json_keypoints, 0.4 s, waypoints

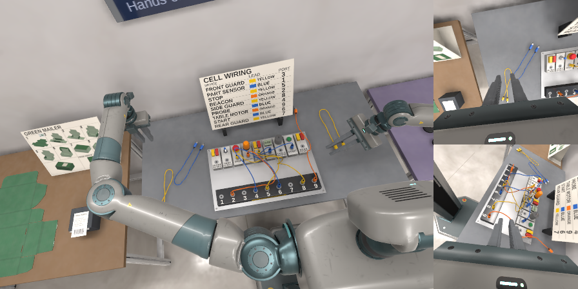R 426 -130 209, 0 63 -78, 96 22 17, 18. L 599 625 277, 0 0 -100, 0 -100 0, 27. Base. Camera 29 250 1163, 47 7 -88, -13 -98 -15
{"right": {"points": [426.2, -205.5, 302.2, 407.5, -134.0, 205.8, 443.6, -125.6, 212.4]}, "left": {"points": [598.8, 625.1, 396.8, 599.4, 601.4, 276.9, 599.2, 648.0, 276.7]}, "base": [0.0, 0.0, 0.000]}

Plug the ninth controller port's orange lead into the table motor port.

{"right": {"points": [529.2, -158.0, 318.3, 515.4, -122.8, 202.9, 542.1, -98.3, 213.3]}, "left": {"points": [598.6, 625.0, 396.8, 599.3, 601.4, 276.9, 599.1, 648.0, 276.8]}}
